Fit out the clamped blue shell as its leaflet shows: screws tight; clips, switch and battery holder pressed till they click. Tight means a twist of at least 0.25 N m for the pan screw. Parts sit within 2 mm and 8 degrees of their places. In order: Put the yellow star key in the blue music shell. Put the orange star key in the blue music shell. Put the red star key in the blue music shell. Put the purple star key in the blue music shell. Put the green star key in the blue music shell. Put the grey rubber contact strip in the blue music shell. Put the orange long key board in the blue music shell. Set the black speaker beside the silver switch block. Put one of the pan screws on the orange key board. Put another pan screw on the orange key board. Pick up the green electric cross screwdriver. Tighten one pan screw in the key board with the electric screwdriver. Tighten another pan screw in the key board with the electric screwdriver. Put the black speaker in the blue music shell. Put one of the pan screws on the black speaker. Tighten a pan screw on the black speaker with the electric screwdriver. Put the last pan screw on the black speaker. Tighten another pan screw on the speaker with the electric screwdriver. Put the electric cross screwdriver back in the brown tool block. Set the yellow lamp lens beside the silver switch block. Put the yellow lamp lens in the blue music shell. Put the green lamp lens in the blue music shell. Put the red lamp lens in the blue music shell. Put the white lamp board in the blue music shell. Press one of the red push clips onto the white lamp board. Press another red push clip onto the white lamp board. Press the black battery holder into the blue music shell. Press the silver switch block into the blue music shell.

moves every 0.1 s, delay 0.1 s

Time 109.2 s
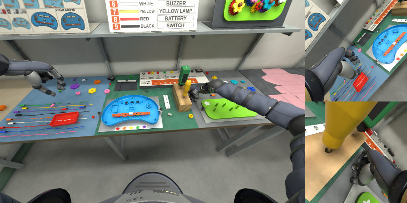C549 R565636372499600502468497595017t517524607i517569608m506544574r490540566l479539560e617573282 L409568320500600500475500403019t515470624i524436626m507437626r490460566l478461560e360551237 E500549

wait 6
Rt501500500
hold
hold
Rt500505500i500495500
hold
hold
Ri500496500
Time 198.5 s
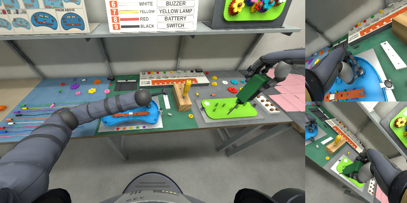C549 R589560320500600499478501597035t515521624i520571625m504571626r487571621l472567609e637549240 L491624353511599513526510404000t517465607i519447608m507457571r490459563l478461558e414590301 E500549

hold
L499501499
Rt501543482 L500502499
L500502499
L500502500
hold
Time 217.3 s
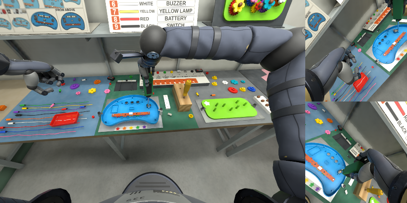C549 R490576344504600502472499596035t515521624i520571625m504571626r488571621l472567609e576528308 L409568321500600500475500403007t517469606i518437608m507457574r490459566l478461559e360551237 E500549

R501508499
R501509500
R501510500
Rt504543483i501477493r500493498
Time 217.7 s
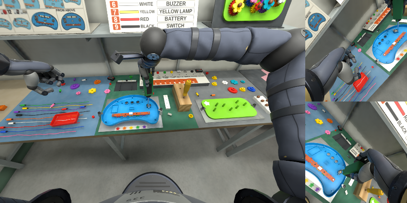C549 R490576345504600502471499596035t511520624i520570625m504571625r488572621l472567609e576528308 L409568321500600500475500403007t517469606i518437608m507457574r490459566l478461559e360551238 E500549

R502509500
R502510501t508543483i500479494r500492498
hold
Rt510544482r500492498
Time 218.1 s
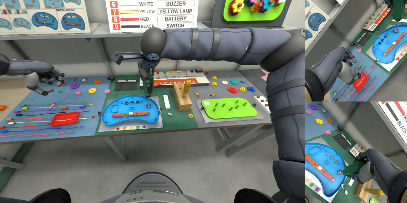C549 R490576345504600503471499596035t510520624i522569625m504572625r488574621l472567609e576529309 L409568321500600500475500403007t517469606i518437608m507457574r490459566l478461559e360551238 E500549

hold
R501511501
Rt511544482r500493499
hold
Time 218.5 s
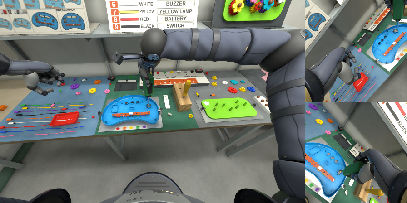C549 R490576345504600503471499596035t510520624i522569625m504572625r488573621l472567609e577529309 L409568321500600500475500403007t517469606i518437608m507457574r490459566l478461559e360551238 E500549

hold
Rt512544482
hold
hold
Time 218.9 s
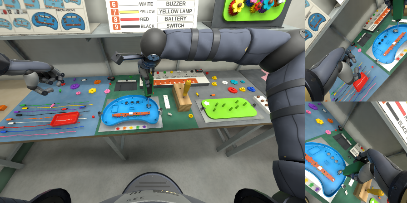C549 R490577345504600502471499596036t512520624i522570625m504571625r488573621l472567609e576529309 L409568321500600500475500403007t517469606i518437608m507457574r490459566l478461559e360551238 E500549

R502510500
Rt511545482m499487496
R501510501
hold
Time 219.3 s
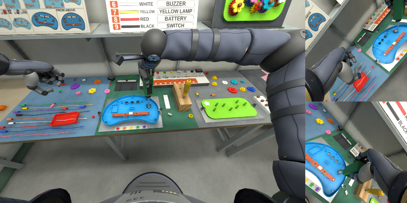C549 R490577344504600503471499596036t513520624i522570625m504571625r488573621l472567609e577529309 L409568321500600500475500403007t517469606i518437608m507457574r490459566l478461559e360551238 E500549

R502510501t511544481r500493499
hold
R502510500499502500500
R501510500t505543482i499475492r500494499
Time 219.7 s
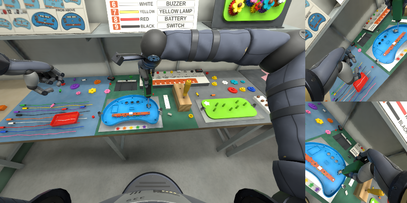C549 R490577345504600503471499596035t519521624i522572626m503571625r488570621l472567609e577529309 L409568321500600500475500403007t517469606i518437608m507457574r490459566l478461559e360551238 E500549

hold
R501511500
Rt501542483
hold
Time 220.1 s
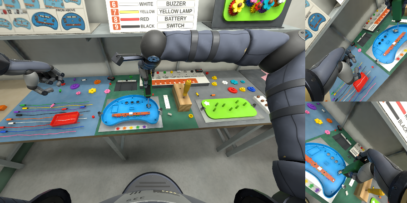C549 R490577345503600503472498596035t520521624i522572626m503570625r488569621l472567609e577529309 L409568321500600500475500403007t517469606i518437608m507457574r490459566l478461559e360551238 E500549

hold
Rt501542483m501488496
hold
hold
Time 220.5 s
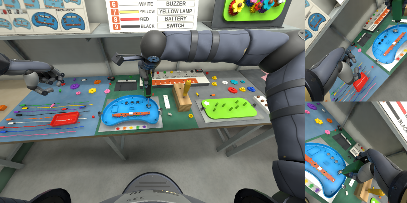C549 R490578345503600503472498596035t519521624i522572626m503571625r487570621l472567609e577529309 L409568321500600500475500403007t517469606i518437608m507457574r490459566l478461559e360551238 E500549

R502511499
R502511499499501499500t501542483
hold
hold
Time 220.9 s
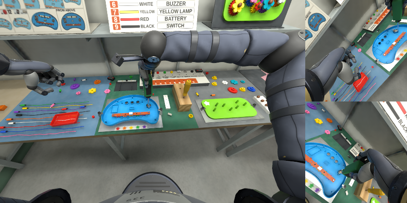C549 R490578345504600503472498596035t516521624i522572625m503572625r487572621l472567609e577529309 L409568321500600500475500403007t517469606i518437608m507457574r490459566l478461559e360551238 E500549

hold
hold
hold
R502510502t514545482i498482494r501490497
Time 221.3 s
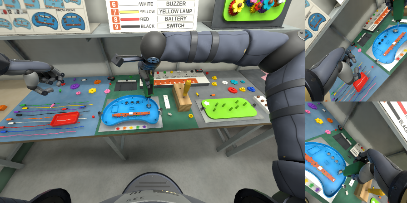C549 R490578345504600503472498596035t509519624i523568625m504571625r487574622l472567609e577529309 L409568321500600500475500403007t517469606i518437608m507457574r490459566l478461559e360551238 E500549

R502510501
hold
Rt513545482i498481494r500492498
R502511501
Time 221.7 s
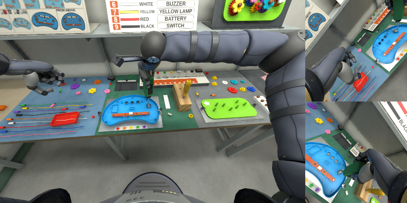C549 R490578345504600503471498596035t508519624i522568625m504572625r488575621l472567609e576529309 L409568321500600500475500403007t517469606i518437608m507457574r490459566l478461559e360551238 E500549

R500500502500500500500t517545482r500491498
hold
Rt520546481r500491498
hold
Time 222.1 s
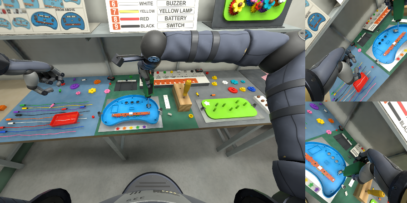C549 R490578344504600503469499595035t507519624i522568625m504572625r488576621l472567609e577529308 L409568321500600500475500403007t517469606i518437608m507457574r490459566l478461559e360551237 E500549

Rt521546481
hold
hold
R501500499500495500500t522546480
R501500498500487500500
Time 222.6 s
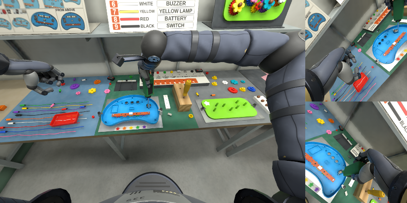C549 R490578344504600503468499595036t509519624i522568625m504572625r487576621l472567609e578530308 L409568321500600500475500403007t517469606i518437608m507457574r490459566l478461559e360551237 E500549

R501501498500483500500
R500501497500482500500i498478493r500492498
R500500497500482500500t514544481
R500500498500484500500t511543482i498475492r500494499e511505497
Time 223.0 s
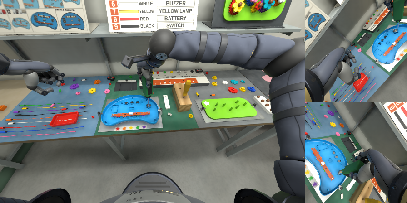C549 R491578344503600503443499582035t520522624i521572626m503572625r487571621l472567609e584534307 L409568321500600500475500403007t517469606i518437608m507457574r490459566l478461559e359551237 E500549

R500500499500490501500t507542482i499474491
hold
R500500499500501500500t502541483i500473491r501496499
hold
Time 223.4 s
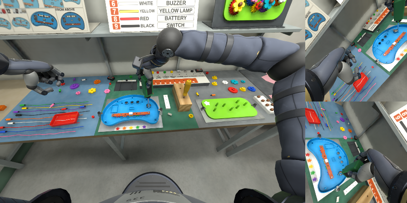C549 R491577343502600504432499574034t525523624i520573626m503570625r487568620l472567609e585534307 L409567321500600500475500403007t517469606i518437608m507457574r490459566l478461559e360551237 E500549

R500500499500501500500t500541483
R501500499500496500500
R501499499500492500500t499541483
R501498500
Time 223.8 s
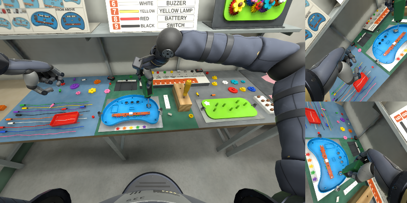C549 R491577343502600504429499571034t525523624i520573626m503570625r488567620l472567609e586535307 L409567321500600500475500403007t517469606i518437608m507457574r490459566l478461559e360551237 E500549

R501495500500498500500t497541483r500497500
R501492499
R500488499t495541483i501472491
R500486501m502488496r501495499
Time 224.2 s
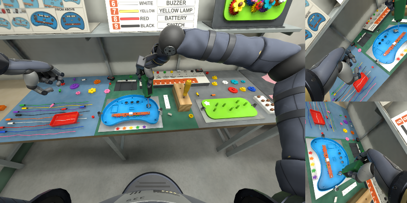C549 R491576343502600504427499568034t524522624i520573626m503570625r487567621l472567609e587534306 L409567321500600500475500403007t517469606i518437608m507457574r490459566l478461559e360551237 E500549

R500484504500500501500
R501484514t496541483i499473491
R501486522499500501500
R500496520t495542482
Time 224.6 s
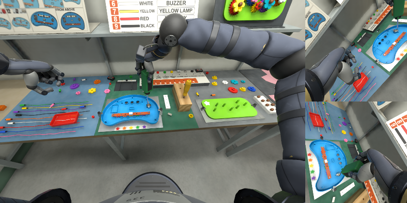C549 R491569347501600504427498568035t521522624i521572626m504571625r488569621l472567609e585533307 L409567321500600500475500403007t517469606i518437608m507457574r490459566l478461559e360551237 E500549

R500506513500500501500e498503502
R500509506e500503501
R500506501e501502500
R500503499t497542483
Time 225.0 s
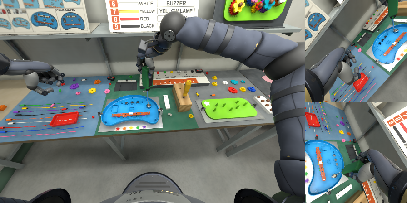C549 R491572352500600504427498568035t518521624i521572625m504571626r488570622l472567609e584535307 L409568321500600500475500403007t517469606i518437608m507457574r490459566l478461559e360551237 E500549

hold
hold
Ri499475492
hold
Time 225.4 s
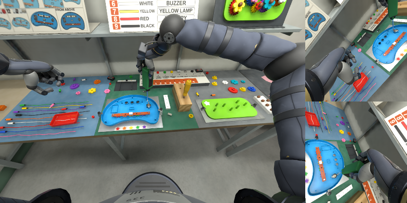C549 R491572352500600504427498568035t516521624i521571625m504571626r488571622l472567609e585535307 L409568321500600500475500403007t517469606i518437608m507457574r490459566l478461559e360551237 E500549

hold
R499501498502500497500
R497502497504500495500
R497501498503500496500
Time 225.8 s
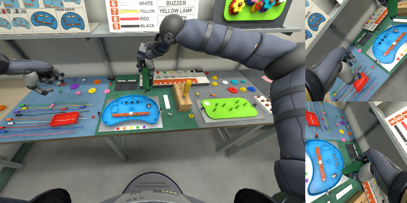C549 R491573352502600505427498568035t516521624i520571625m504571626r488571622l472567609e584534307 L409567321500600500475500403007t517469606i518437608m507457574r490459566l478461559e360551237 E500549

hold
hold
hold
hold
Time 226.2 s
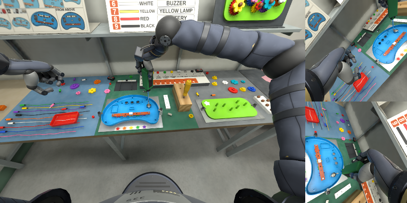C549 R491573351505600507427499568035t516521624i520571625m504571626r488571622l472567609e583533307 L409568321500600500475500403007t517469606i518437608m507457574r490459566l478461559e360551237 E500549

R500499499
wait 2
R500499498
R500499497
R500499497
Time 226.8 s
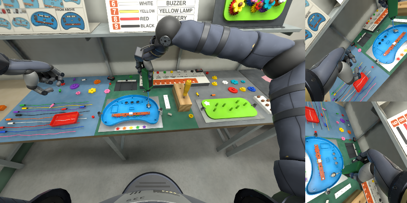C549 R490573351505600507427499568035t516521624i520571625m504571626r488571622l472567609e583533307 L409568321500600500475500403007t517469606i518437608m507457574r490459566l478461559e360551237 E500549

hold
R500501499
R500503500
R500503500
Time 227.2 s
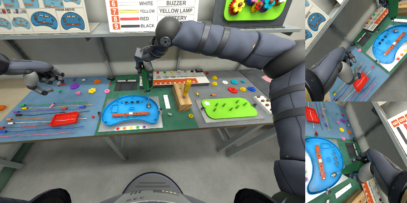C549 R490574351505600507427499568035t516521624i520571625m504571626r488571622l472567609e583534308 L409568321500600500475500403007t517469606i518437608m507457574r490459566l478461559e360551237 E500549

R500502499
R500501499t499543482i500476492r501492497
R500500499
hold
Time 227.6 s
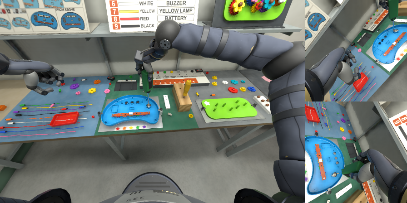C549 R490575351505600507427499568035t515521624i520571625m504571626r488571622l472567609e583534308 L409568321500600500475500403007t517469606i518437608m507457574r490459566l478461559e360551237 E500549

hold
Rr501492498
hold
hold
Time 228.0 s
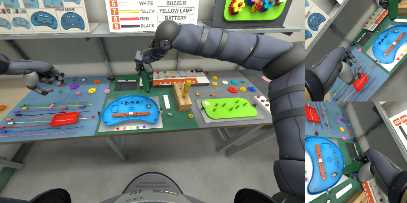C549 R490575350505600507427499568035t514521624i521571625m504572626r488572621l472567609e583534308 L409568321500600500475500403007t517469606i518437608m507457574r490459566l478461559e360551237 E500549

R500500500
R500503500
R500506500
R501507500
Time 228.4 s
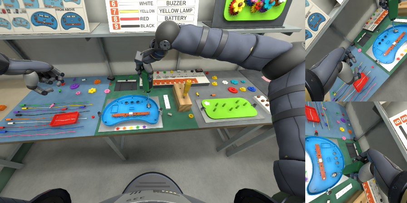C549 R490576351505600507427498568035t514521624i521571625m504572626r488572621l472567609e583535308 L409568321500600500475500403007t517469606i518437608m507457574r490459566l478461559e360551237 E500549

R501508500
R501509501
R501510501t503543483i500477493r501492498
hold
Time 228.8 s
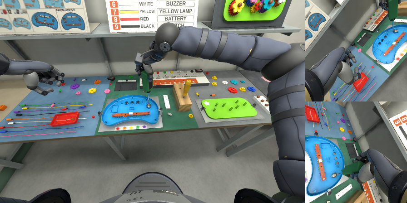C549 R490576351505600508427498568035t512520624i521570625m504572626r488572621l472567609e583535308 L409568321500600500475500403007t517469606i518437608m507457574r490459566l478461559e360551238 E500549

R502510500
hold
Rt505543482i498478493r500492498
R501511501
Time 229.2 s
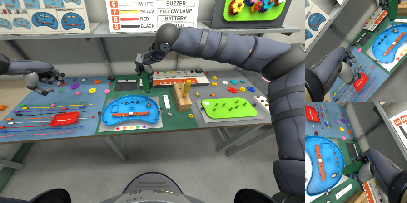C549 R490576351505600508427498568035t512520624i522570625m504572625r489573621l472567609e583536308 L409567321500600500475500403007t517469606i518437608m507457574r490459566l478461559e360551238 E500549

R501511501499501499500
hold
hold
Rt506543483
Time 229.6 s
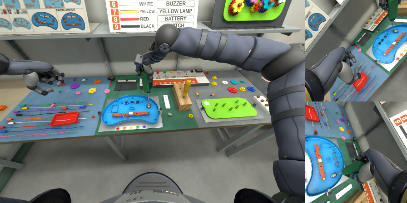C549 R490577351505599509427498569035t513520624i521570625m504571625r488572621l472567609e583536309 L409567321500600500475500403007t517469606i518437608m507457574r490459566l478461559e360551238 E500549

hold
R502510501
R501511501
hold
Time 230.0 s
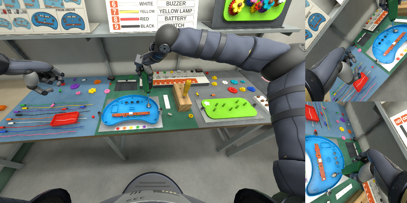C549 R490577351505600509427498569035t514520624i521570625m504571625r488572621l472567609e583536309 L409567321500600500475500403007t517469606i518437608m507457574r490459566l478461559e360551238 E500549

hold
R502510501
R502510501
hold
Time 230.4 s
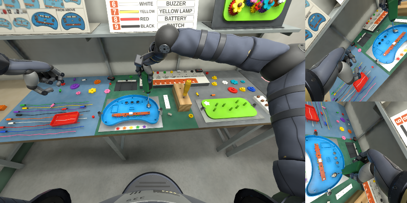C549 R490577351505600508427498569035t514520624i521570625m504571625r488572621l472567609e583536308 L409567321500600500475500403007t517469606i518437608m507457574r490459566l478461559e360551238 E500549

R501511501
hold
hold
hold
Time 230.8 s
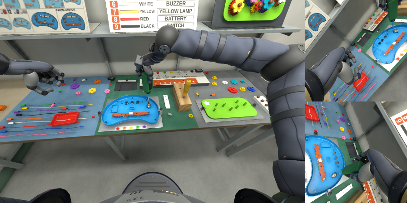C549 R490578351505600508427498568036t508519624i521568625m505572625r488575621l472567609e583536309 L409567321500600500475500403007t517469606i518437608m507457574r490459566l478461559e360551238 E500549

R503510503t518546482i499484495r499491498
hold
R500500502500500500500t520546482m499487496
R500500501
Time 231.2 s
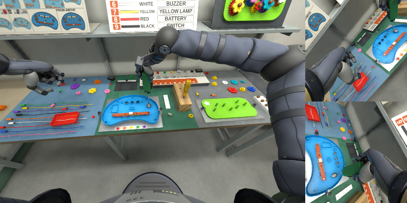C549 R490578351505599509426497567035t505519623i521567624m505572625r488576621l472567609e583536309 L409567321500600500475500403007t517469606i518437608m507457574r490459566l478461559e360551238 E500549

Rt521546481r500491498
hold
Rt521547481
hold
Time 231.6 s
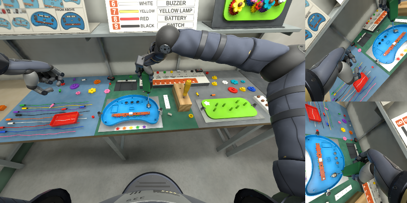C549 R490578351505599509425498566036t507519624i522567625m504572625r488576621l472567609e583536308 L409567321500600500475500403007t517469606i518437608m507457574r490459566l478461559e360551237 E500549

R501501500500496500500t522547480
R502501500500488500500
R502501499500484500500
R502501499500483500500t519546480i498480494
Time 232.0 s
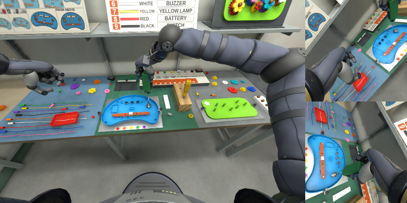C549 R490578351504599509417498555036t512520624i522569625m504572625r488574621l472567609e584538308 L409567321500600500475500403007t517469606i518437608m507457574r490459566l478461559e360551237 E500549

R502501498500482500500
R501501498500482500500t513544481i499477492r500494499
R501501499500489501500
R500501500500496501500t506542482i500474491r500495499
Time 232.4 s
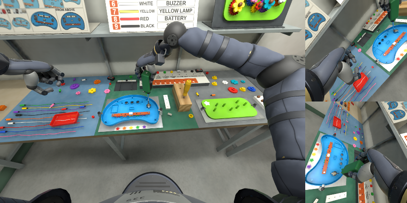C549 R491578350501600510405498530034t524522624i521573626m503571625r488570620l472567609e586543308 L409567321500600500475500403007t517469606i518437608m507457574r490459566l478461559e360551237 E500549

R500501500t503541483m500487496
hold
hold
R500501500500497500500t501541483i499473491
R501500500500493500500
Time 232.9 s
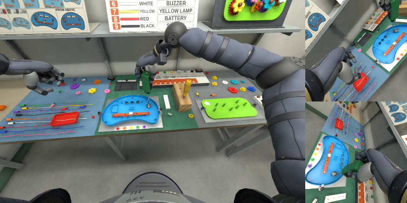C549 R491578350500600510404498529034t524522624i521573626m503570625r487569620l472567609e586544308 L409567321500600500475500403007t517469606i518437608m507457574r490459566l478461559e360551237 E500549

R501499501500494500500t500541483m501488496
R501496500t498541483r500497500
R500493500e500493499
R500488499t496541483
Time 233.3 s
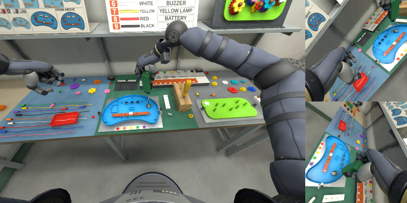C549 R492577350500600509402498521034t524522624i519573625m503570625r487568620l472567609e585545308 L409567320500600500475500403007t517469606i518437608m507457574r490459566l478461559e360551237 E500549

R501485499501501500500t496541483r501496499
R502487500500503500500
R506486504500507500500t495541483
R512485508500511500500
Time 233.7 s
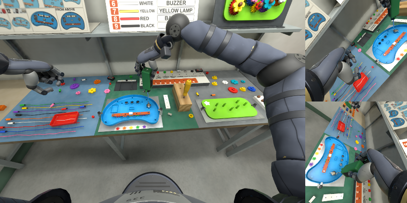C549 R492573350500600510403498523034t523522624i519573625m503570625r487568621l472567609e585541308 L409567321500600500475500403007t517469606i518437608m507457574r490459566l478461559e360551238 E500549

R519486510500514500500
R524488512500516500500t495541483m502487495
R527488513500517500500
R528489514500517500500
